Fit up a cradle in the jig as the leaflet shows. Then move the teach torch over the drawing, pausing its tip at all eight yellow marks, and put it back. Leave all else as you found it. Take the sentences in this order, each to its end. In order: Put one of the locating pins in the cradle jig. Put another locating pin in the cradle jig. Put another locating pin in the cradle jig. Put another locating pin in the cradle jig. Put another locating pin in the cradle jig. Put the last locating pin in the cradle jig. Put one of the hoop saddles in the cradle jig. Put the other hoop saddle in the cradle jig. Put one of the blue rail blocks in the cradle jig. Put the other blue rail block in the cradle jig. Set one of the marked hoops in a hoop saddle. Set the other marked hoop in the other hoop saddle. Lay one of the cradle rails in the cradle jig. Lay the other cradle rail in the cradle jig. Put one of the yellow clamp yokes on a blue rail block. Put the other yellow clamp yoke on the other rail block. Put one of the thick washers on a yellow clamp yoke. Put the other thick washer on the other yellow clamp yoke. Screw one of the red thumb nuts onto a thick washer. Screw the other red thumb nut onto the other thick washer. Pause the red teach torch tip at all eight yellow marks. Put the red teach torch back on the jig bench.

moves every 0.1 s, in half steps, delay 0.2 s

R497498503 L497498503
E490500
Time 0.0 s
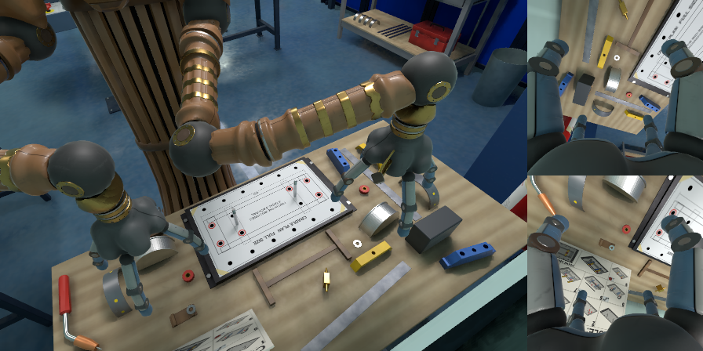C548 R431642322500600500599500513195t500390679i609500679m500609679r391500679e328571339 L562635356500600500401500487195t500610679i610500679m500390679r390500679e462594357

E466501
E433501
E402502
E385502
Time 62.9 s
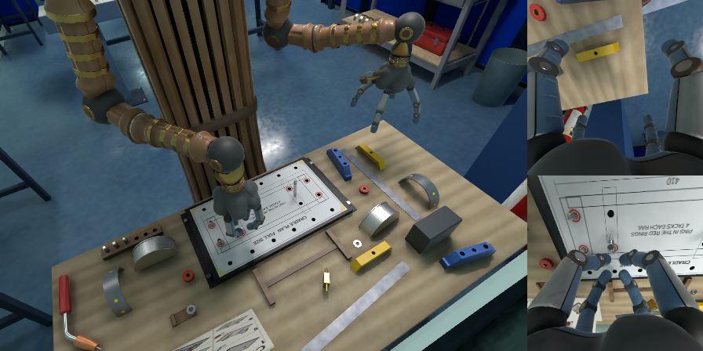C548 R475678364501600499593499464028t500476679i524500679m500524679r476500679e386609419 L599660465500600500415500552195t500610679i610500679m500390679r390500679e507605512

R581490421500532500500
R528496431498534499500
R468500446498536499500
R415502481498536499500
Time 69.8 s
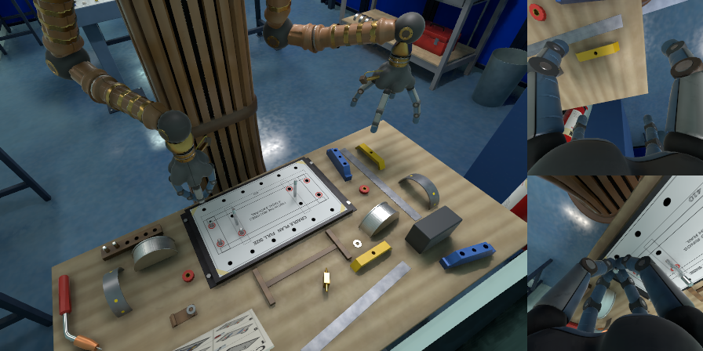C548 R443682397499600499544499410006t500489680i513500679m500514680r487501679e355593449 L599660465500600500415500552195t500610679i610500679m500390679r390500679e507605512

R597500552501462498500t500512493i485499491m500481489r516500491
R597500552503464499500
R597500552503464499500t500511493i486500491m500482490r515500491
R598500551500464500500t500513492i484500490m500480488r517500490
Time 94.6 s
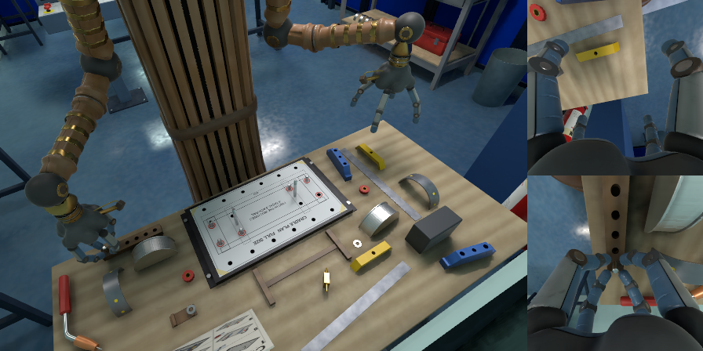C548 R366694356500600499472499404028t500476679i525500679m500524679r476500679e373598457 L599660465500600500415500552195t500610679i610500679m500390679r390500679e507605512

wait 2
Rt500502500i497500500m500498500r503500500
Rt500504500i495500500m500495500r505500500
Rt500504500i494500500r506500500
Rt500504500i494500500m500495500r506500500
Rt500504500i494500499m500495500r506500499
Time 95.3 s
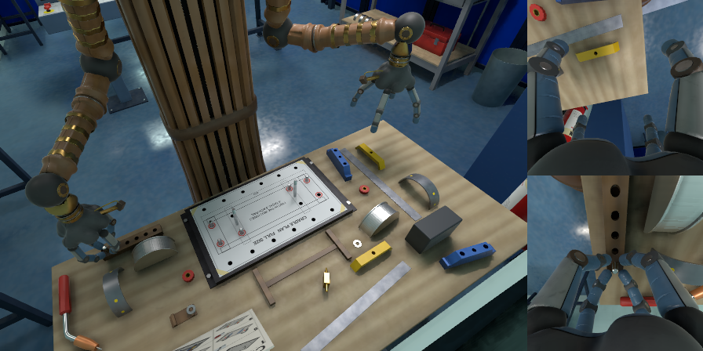C548 R366694356500600499472499404023t500479679i521500679m500521679r479500679e373598457 L599660465500600500415500552195t500610679i610500679m500390679r390500679e507605512

Rt500504500i494500499m500495500r506500499
Rt500505500i494500500m500494500r506500500
Rt500505500m500494500r502500500
Rt500505500i500500499m500500499r500500499
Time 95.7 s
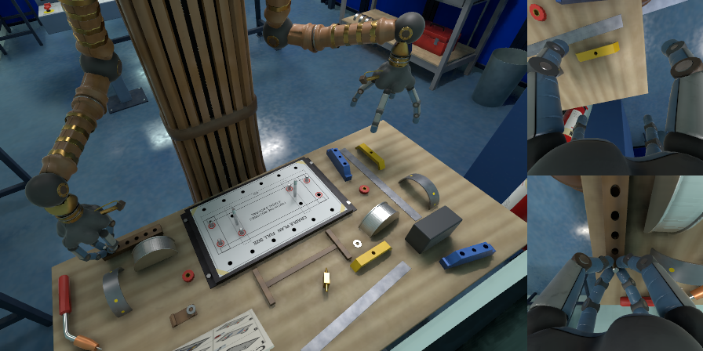C548 R366694356500600499472499404012t500484679i515500679m500516679r485500679e373598457 L599660465500600500415500552195t500610679i610500679m500390679r390500679e507605512

Rt500501500i496500498m500496498r504501498
Rt500505496i488500494m500488493r513501494
Rt500510493i481500490m500480489r520500490
R500496500t500514491i477500486m500477486r523500486
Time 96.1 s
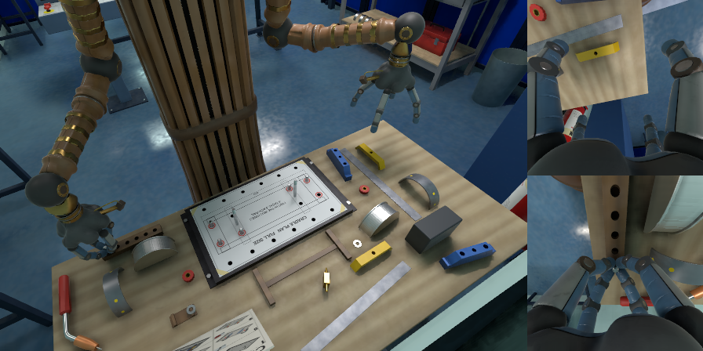C548 R366694356500600499472499404009t500487679i514500679m500515680r485500679e373598457 L599660465500600500415500552195t500610679i610500679m500390679r390500679e507605512

R499478502t500513492i478500486
R501458503
R503436504500496500500r522501486
R507420504500490500500
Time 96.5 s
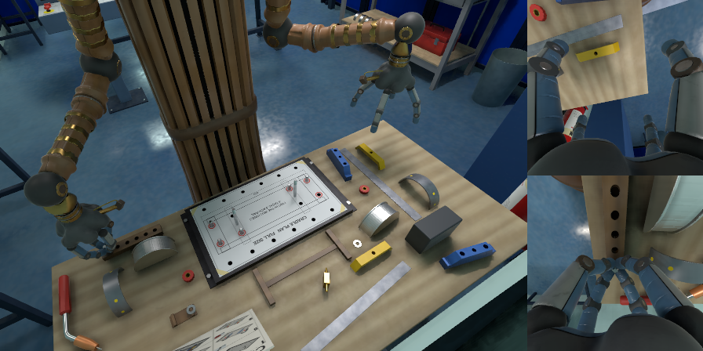C548 R366692356500600499472499404006t500487678i512500679m500513679r487499679e372598458 L599660465500600500415500552195t500610679i610500679m500390679r390500679e507605512

R519408506502484501500m500479487
R536406508503482499500
R560416515501480498500e478486511
R582432521500480500500e477486513
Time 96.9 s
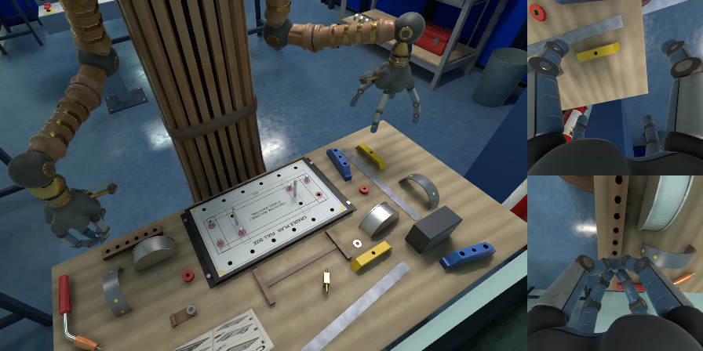C548 R369672358499600499480499402006t500487678i512500679m500513679r487499679e369595462 L599660465500600500415500552195t500610679i610500679m500390679r390500679e507605512

R597458527502478501500e484488509
R606480530503476499500e488494501
R611492530501474498500e489498494
R610496528501474498500e490504485
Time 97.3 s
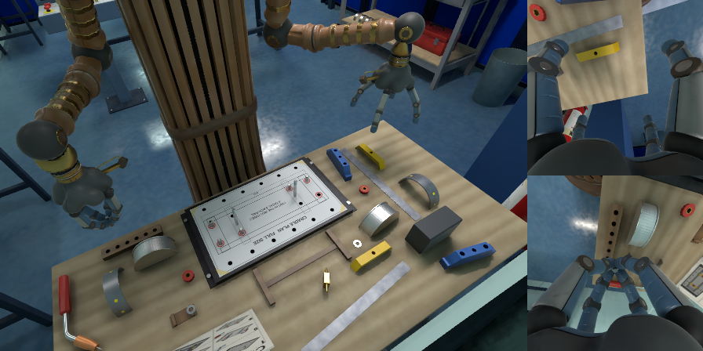C548 R388659363499600499496499400006t500487678i512500679m500513679r487499679e365592464 L599660465500600500415500552195t500610679i610500679m500390679r390500679e507605512

R607498529501474498500e494506478
R606500530501474498500e496510473
R608500531501472498500e502516467
R608500531501472498500e508520459
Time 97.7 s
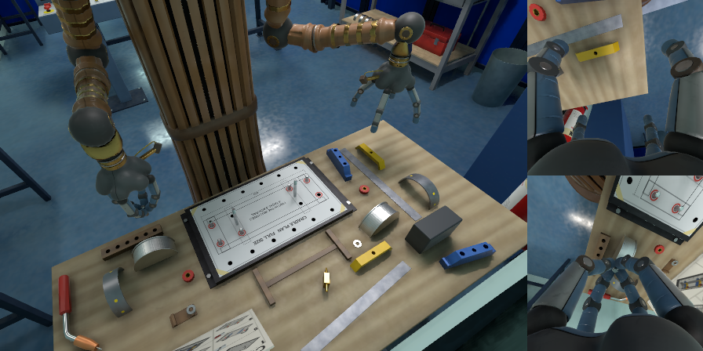C548 R412659369499600499516499401006t500487678i512500679m500513679r487499679e363593460 L599660465500600500415500552195t500610679i610500679m500390679r390500679e507605512

R608502531501472498500e516524454
R607504529501472498500e524526452
R606502528501472498500e530528448
R606500530501472498500
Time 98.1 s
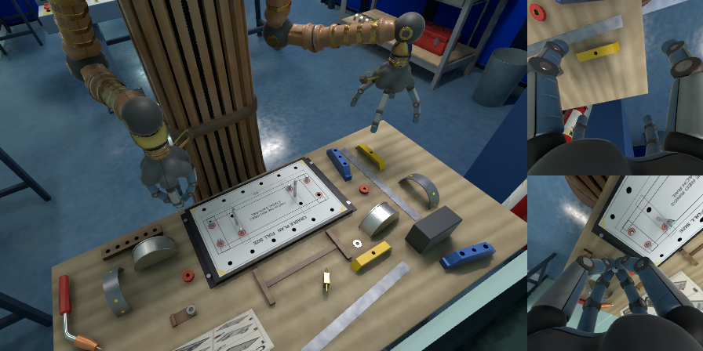C548 R434659376499600499535499406006t500487678i512500679m500513679r487499679e365597453 L599660465500600500415500552195t500610679i610500679m500390679r390500679e507605512

R605502532501470498500
R606504530501470498500
R605500529503472499500
R605496529503472499500
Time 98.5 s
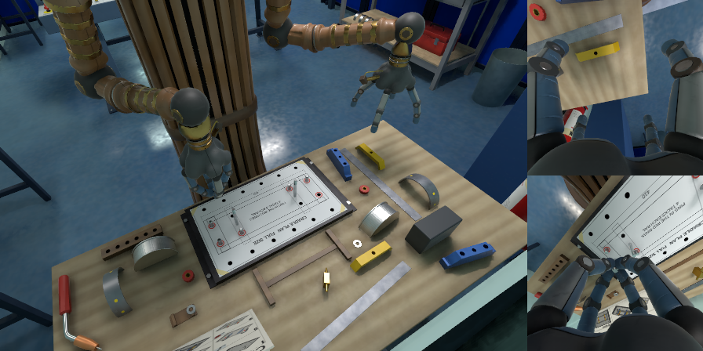C548 R461660383499600499557499418006t500487678i512500679m500513679r487499679e377605438 L599660465500600500415500552195t500610679i610500679m500390679r390500679e507605512

R606494528501472498500
R607494529501474498500i479502486r522502486
R605496529501474498500
R603500528502474496500
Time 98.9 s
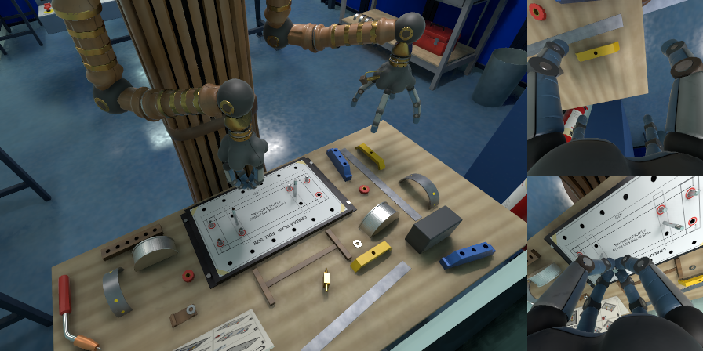C548 R485659389499600499573500432006t500488678i512500679m500513679r487499679e394610427 L599661465500600500415500552195t500610679i610500679m500390679r390500679e507605512

R606500528502474496500
R607502529501476498500
R605512529501478498500
R598526528502478496500
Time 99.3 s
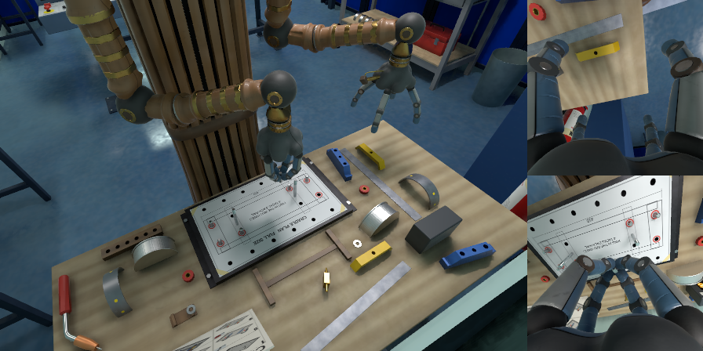C548 R506660395499600499584500446006t500488678i512500679m500513679r487499679e408611420 L599661465500600500415500552195t500610679i610500679m500390679r390500679e507605512

R584550525502480496500
R569572524500482496500
R544582515500484496500
R522580510502486496500
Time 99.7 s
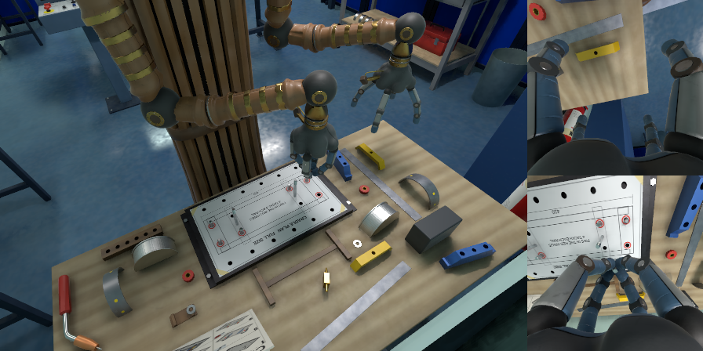C548 R531668402499600500593501462006t500488678i512500679m500513679r487499679e430609412 L599661465500600500415500552195t500610679i610500679m500390679r390500679e507605512

R507566504502492496500
R498548499500496496500
R496526500
R496508500
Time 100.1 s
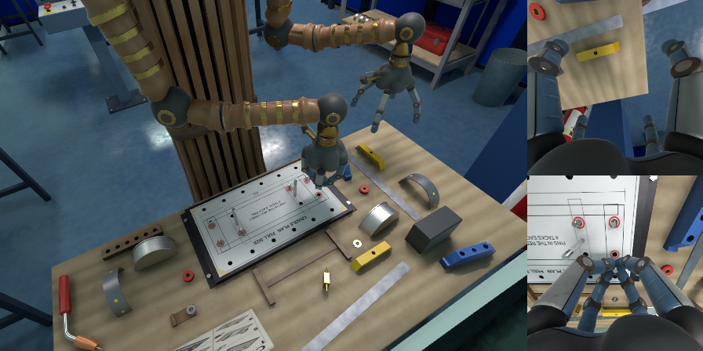C548 R536683404499600500596501470006t500488678i512500679m500513679r487499679e433608411 L599661465500600500415500552195t500610679i610500679m500390679r390500679e507605512

hold
hold
hold
hold
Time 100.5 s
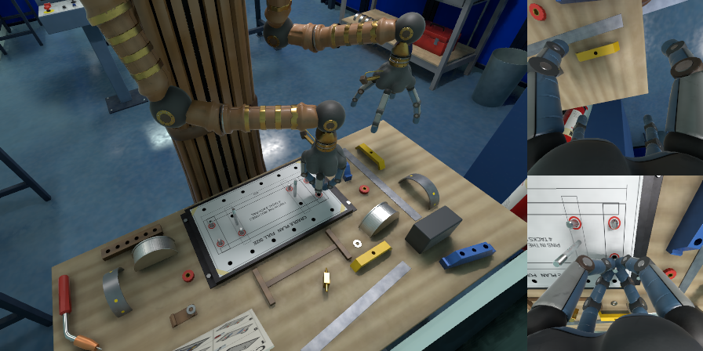C548 R536687403501600500596499471006t500488678i512500679m500513679r487499679e432608412 L599661465500600500415500552195t500610679i610500679m500390679r390500679e507605512

hold
R495498502
hold
Ri479502487r523503485
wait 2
R498500499
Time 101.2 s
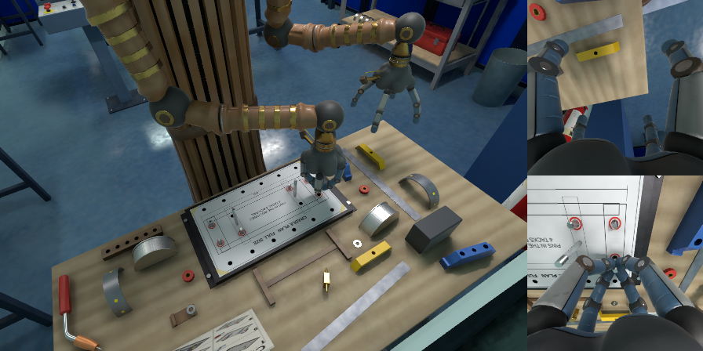C548 R536687403501600500596499471006t500488678i512500679m500513679r487499679e432608412 L599661465500600500415500552195t500610679i610500679m500390679r390500679e507605512

R496502498499500502500
R494504499
R496506500
R497508501
R497508501
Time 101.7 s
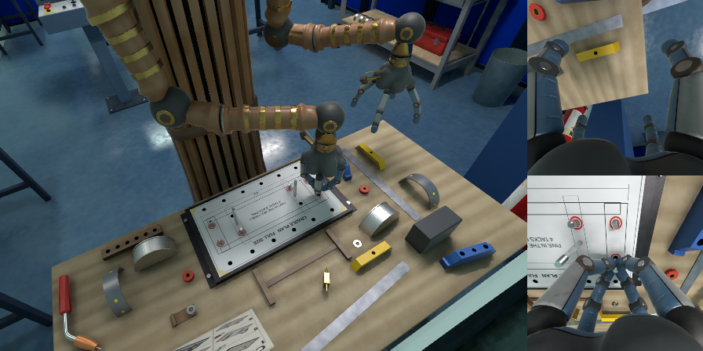C548 R535687403500600499596500471006t500488678i512500679m500513679r487499679e432608412 L599661465500600500415500552195t500610679i610500679m500390679r390500679e507605512

R497508501
R497510501
R497510501
R496512503
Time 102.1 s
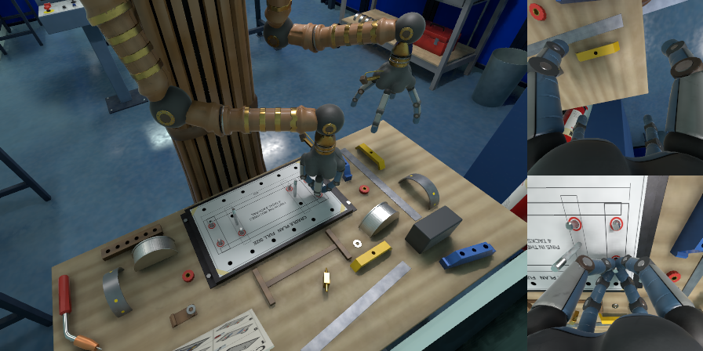C548 R535690403500600499596500471005t500488678i512500679m500513679r487499679e432608411 L599661465500600500415500552195t500610679i610500679m500390679r390500679e507605512

R496516503
R496498500
Ri478499486m500478486r522500486
hold
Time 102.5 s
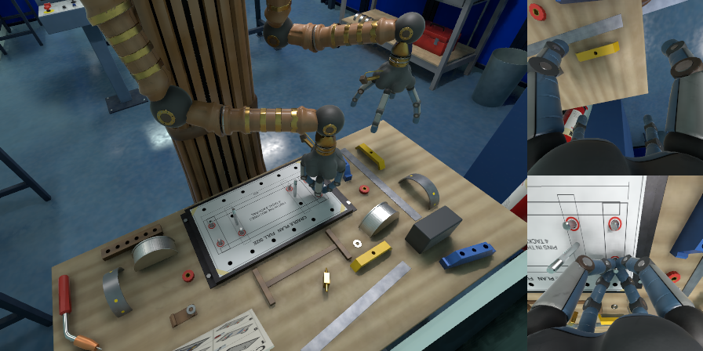C548 R536690403500600499596500471005t500489677i513501679m500514679r488500679e433608411 L599661465500600500415500552195t500610679i610500679m500390679r390500679e507605512

hold
hold
hold
hold
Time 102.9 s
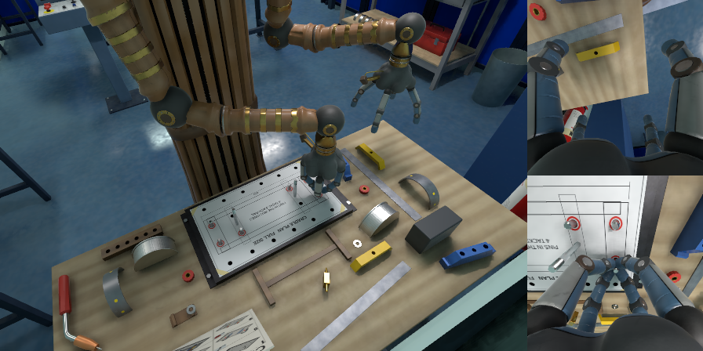C548 R536690403500600499596500471005t500488678i513500679m500513679r488499679e432608411 L599661465500600500415500552195t500610679i610500679m500390679r390500679e507605512

R496496503
R495494502
hold
R497498501
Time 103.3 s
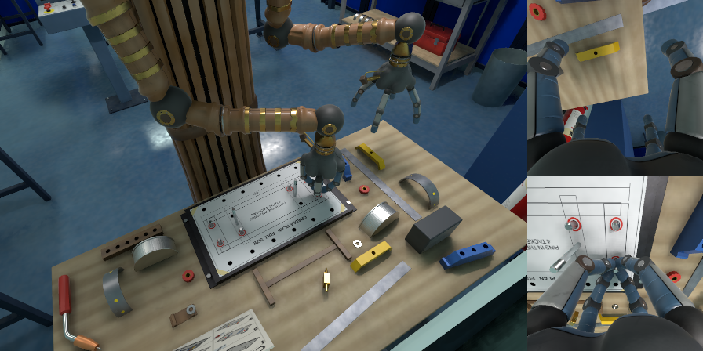C548 R535690403500600499596500471005t500488678i513500679m500513679r487499679e432608412 L599661465500600500415500552195t500610679i610500679m500390679r390500679e507605512

hold
R496500503
R497504501
R497508501
R497510501
R496514503
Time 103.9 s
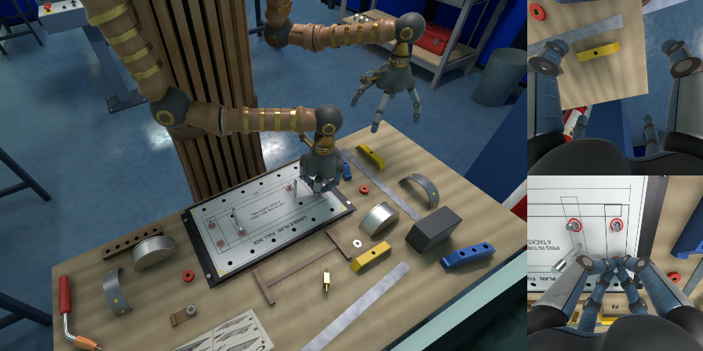C548 R535690403500600499596500471005t500488678i513500679m500513679r488499679e432608412 L599660465500600500415500552195t500610679i610500679m500390679r390500679e507605512

R497498501
hold
hold
hold
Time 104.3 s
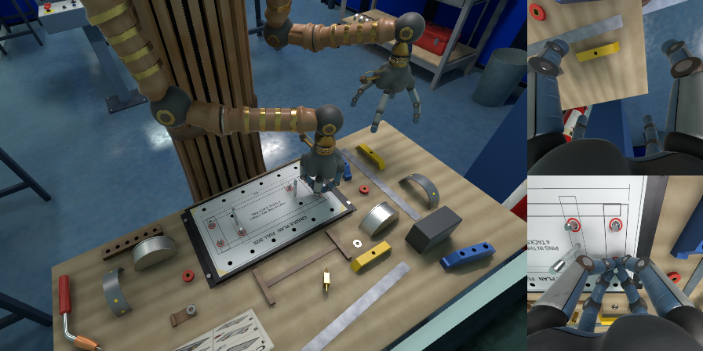C548 R535690403500600499596500471005t500488678i512500679m500513679r487499679e432608411 L599661465500600500415500552195t500610679i610500679m500390679r390500679e507605512

hold
hold
hold
R497498501
